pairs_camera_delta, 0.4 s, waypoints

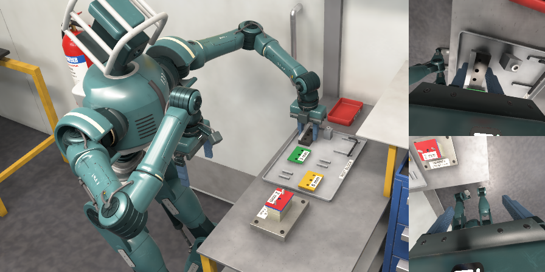R -18 81 1326, 12 79 60, -49 58 -65, 110. L 355 -5 1751, 13 78 61, 83 25 -50, 40. Base. Camera 1117, -12 -79 -60

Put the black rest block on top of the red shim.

R: position x=+0 y=+0 z=+0 | L: position x=-10 y=-15 z=-35 rotation rx=+1.0 ry=+6.9 rz=+5.3 grip=-8 | base forward=+0 left=+0 turn_left=+0.0
